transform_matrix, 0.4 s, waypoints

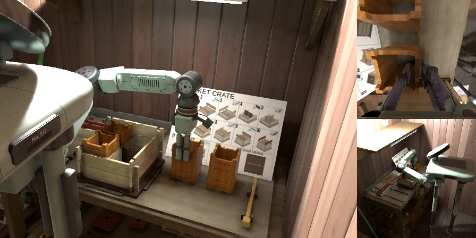R 517 -346 132, 0 0 -100, -99 16 0, 24. Base. Camera -379 -470 663, 90 15 -41, 19 -98 6
matrix: -0.164 -0.986 0.001 0.517 -0.986 0.164 -0.003 -0.346 0.003 -0.002 -1.000 0.132; gripper: 0.024
base: 0.000 0.000 0.000

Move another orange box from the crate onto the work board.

matrix: -0.164 -0.986 0.001 0.515 -0.986 0.164 -0.003 -0.339 0.003 -0.002 -1.000 0.174
